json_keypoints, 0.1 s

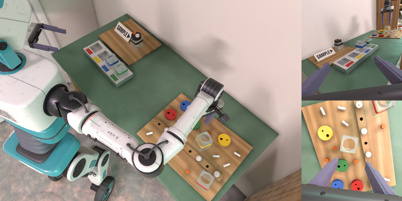R 274 -633 126, 0 1 -100, -75 66 1, 78. L 444 202 118, 33 -92 -21, -94 -33 0, 128. Base. Camera -199 -640 996, 48 23 -84, 43 -90 0
{"right": {"points": [274.0, -633.9, 246.0, 310.7, -665.4, 125.7, 236.6, -601.0, 126.3]}, "left": {"points": [404.8, 312.7, 143.5, 374.3, 177.4, 118.5, 513.8, 226.9, 118.5]}, "base": [0.0, 0.0, 0.000]}

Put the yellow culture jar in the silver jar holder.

{"right": {"points": [261.1, -665.2, 240.0, 297.4, -698.6, 120.1, 225.0, -632.3, 119.9]}, "left": {"points": [404.9, 312.9, 143.5, 374.4, 177.5, 118.4, 513.9, 227.0, 118.5]}}
